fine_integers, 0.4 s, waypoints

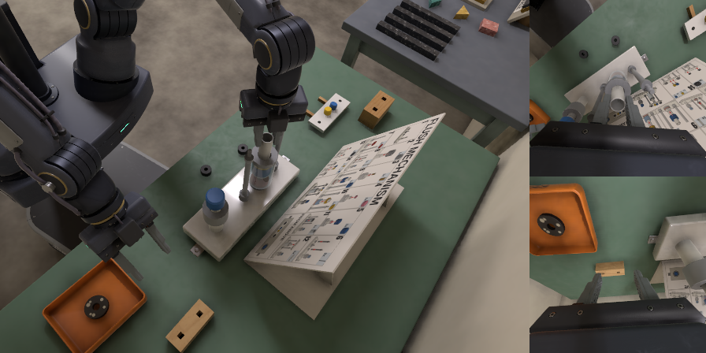R 498 -199 114, 55 -9 -83, 16 99 0, 55. L 563 97 203, 0 1 -100, 74 67 1, 25. Base. Camera 714 -297 758, -17 49 -86, 86 50 11
49793,-19921,11362,2029,25383,-579,5515,56279,9743,20310,-12667,-28747,-94,2486,0,0,0

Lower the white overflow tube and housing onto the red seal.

49794,-19925,11351,2027,25386,-585,5515,56228,9785,17540,-12669,-28741,-92,1606,1,4,2
